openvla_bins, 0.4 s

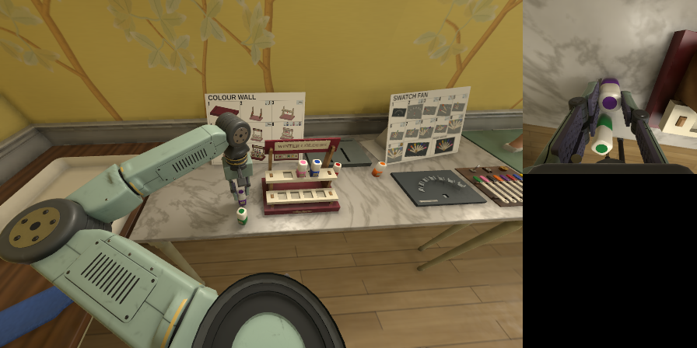R -72 61 611, 0 70 71, 97 -18 18, 28. Base. Camera 548, 0 -70 -72

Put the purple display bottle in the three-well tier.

139 95 90 128 129 129 1 128 128 128
